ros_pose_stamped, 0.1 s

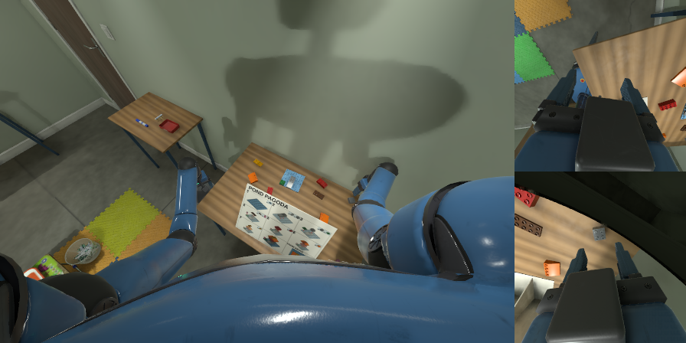R 412 -621 877, 0 0 -100, -7 -100 0, 53. L 537 219 908, -1 0 -100, 41 -91 0, 84. Base. Camera 98 -10 1734, 52 -7 -85, -14 -99 0
right_pose: {position: {x: 0.4115, y: -0.6215, z: 0.8766}, orientation: {x: -0.999, y: 0.036, z: -0.002, w: 0.001}}
right_gripper: {position: 0.0527}
left_pose: {position: {x: 0.5375, y: 0.2195, z: 0.9079}, orientation: {x: 0.978, y: 0.207, z: -0.003, w: 0.000}}
left_gripper: {position: 0.0843}
base: {forward: 0.0000, left: 0.0000, turn_left: 0.000}

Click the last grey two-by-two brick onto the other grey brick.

right_pose: {position: {x: 0.4116, y: -0.6215, z: 0.8765}, orientation: {x: -0.999, y: 0.036, z: -0.002, w: 0.001}}
right_gripper: {position: 0.0501}
left_pose: {position: {x: 0.5376, y: 0.2194, z: 0.9079}, orientation: {x: 0.978, y: 0.207, z: -0.003, w: 0.000}}
